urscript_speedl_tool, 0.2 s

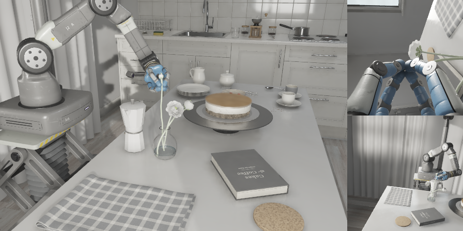R -38 265 951, 23 14 -96, 65 71 25, 4, tips 0 -9 124, 8 0 122, 0 8 122, -9 0 122. Camera 501, 0 36 93, 100 0 0

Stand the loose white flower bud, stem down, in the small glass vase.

speedl(in_tool([0.012, 0.009, 0.002, 0.00, -0.01, 0.02]), a=5)
rq_move(255)
set_thumb([0.000, 0.000, 0.000])
set_index([0.000, 0.000, 0.000])
set_middle([0.000, 0.000, 0.000])
set_ring([0.000, 0.000, -0.005])
